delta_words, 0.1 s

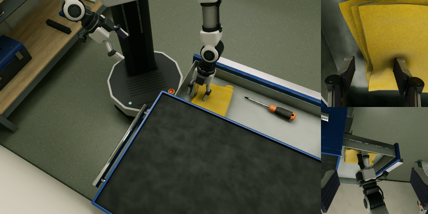R -168 684 626, 59 81 -4, 7 0 100, 96. L 107 884 541, -18 96 -23, 87 5 -48, 56. Camera 1766, -5 88 48, 100 5 0

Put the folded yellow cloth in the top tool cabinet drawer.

R right 0 tipaway 0 open 1 L right 9 down 1 near 5 open 1
